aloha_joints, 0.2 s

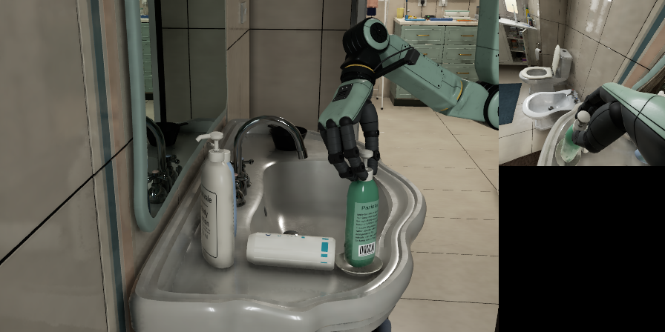R joints -21 -10 132 32 -94 -12, 341 254 202, -28 22 -94, 65 76 -1, 21, tips 19 35 148, 31 76 149, 7 76 150, -14 52 68. Torso joints 793. Camera 436 1251 548, 11 -94 -33, -99 -11 0
[-0.361, -0.179, 2.297, 0.566, -1.638, -0.202, 0.18, 0.019, 0.035, 0.148, 0.031, 0.076, 0.149, 0.007, 0.076, 0.150, -0.014, 0.052, 0.068, 0.793]

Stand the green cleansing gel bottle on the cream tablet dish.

[-0.362, -0.190, 2.276, 0.565, -1.607, -0.220, 0.06, 0.021, 0.050, 0.145, 0.030, 0.070, 0.147, 0.007, 0.068, 0.147, -0.014, 0.052, 0.068, 0.793]
